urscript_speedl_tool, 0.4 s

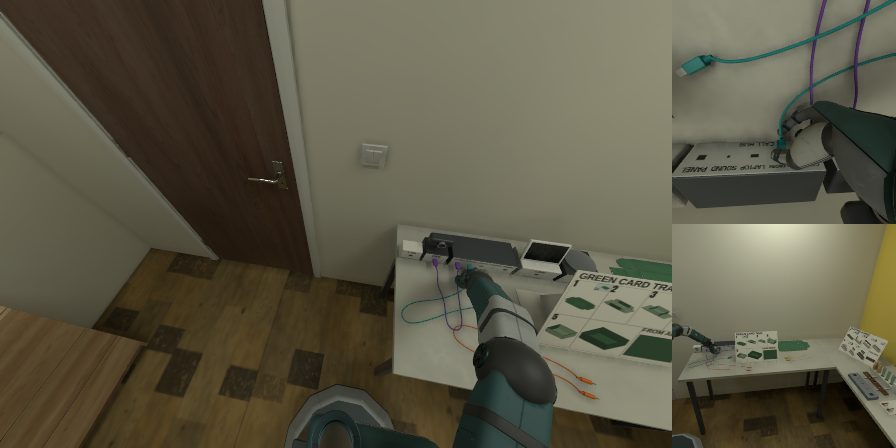R 526 822 374, 70 31 65, -39 92 -2, 5, tips 16 40 124, 25 81 126, 5 41 64. Base. Head 100 54. Camera 877, 0 81 59, 100 0 0

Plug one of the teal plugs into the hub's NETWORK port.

speedl(in_tool([0.000, 0.000, 0.000, 0.00, 0.00, 0.00]), a=5)
rq_move(255)
set_thumb([0.006, 0.031, -0.010])
set_index([-0.002, -0.016, 0.002])
set_middle([0.000, 0.000, 0.000])
set_base([0.000, 0.000, 0.000])
set_head([0.00, 0.00])
